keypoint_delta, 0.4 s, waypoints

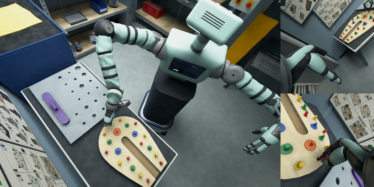R -80 726 250, 0 100 0, -39 0 -92, 5, tips 12 28 104, 18 46 105, 4 45 106. L 512 471 113, 0 100 0, 71 0 70, 81, tips 13 10 103, 18 -89 104, 3 -90 105. Base. Camera 794, 11 84 54, 99 -13 0

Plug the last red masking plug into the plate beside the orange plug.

R499500501498501495502501505t500504499i500497499m500498499 L500500500 B500500500
